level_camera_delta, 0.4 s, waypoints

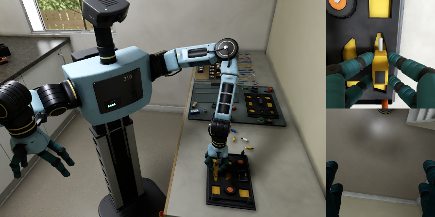R -348 479 423, 0 100 0, 100 0 -1, 112, tips 19 -66 131, 19 66 131, -19 66 131, -19 -66 131. L 193 815 697, 0 100 0, -99 0 17, 14, tips 18 15 130, 19 -15 130, -19 -16 131, -19 16 131. Base. Camera 881, -3 58 82, 100 5 0

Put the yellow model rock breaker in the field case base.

R500500500t500500500i500500500m500500500r500500500 L500513499499500500486t500490496i500517493m500518492r500482492 B500500500
